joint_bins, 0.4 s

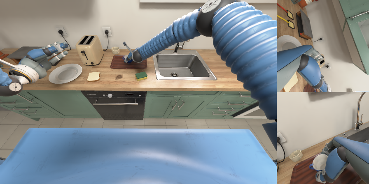R joints 104 -3 39 74 40 39 -3, 919 93 962, 43 57 -70, 80 -60 0, 79, tips 27 18 198, 42 125 200, 11 122 200, -19 69 90. L joints 144 28 -29 133 -45 81 109, 641 462 1218, 75 -65 13, -65 -69 32, 154, tips 26 17 196, 37 -167 199, 7 -168 200, -22 -169 194. Torso joints 329. Camera 96 5 1485, 61 0 -79, 1 -100 0

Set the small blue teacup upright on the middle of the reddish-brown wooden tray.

132 132 129 136 126 130 130 204 127 111 128 128 147 128 128 150 128 128 124 137 128 128 128 128 128 128 128 255 128 128 128 128 128 128 128 128 128 128 128 128 128
